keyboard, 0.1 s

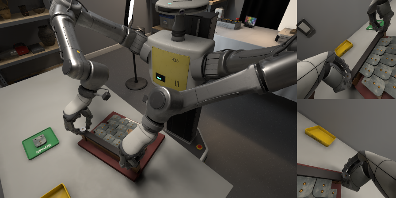R -277 507 438, -1 100 1, -82 0 -57, 17, tips 16 34 134, 26 66 135, 7 68 136, -11 47 60. L -62 506 301, 1 100 0, 82 -1 57, 18, tips 16 -34 134, 26 -68 135, 6 -67 135, -11 -46 60. Base. Camera 589, -2 64 77, 100 4 0

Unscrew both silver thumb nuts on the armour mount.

R> a1 q4 x15 L> f1 q4 x15
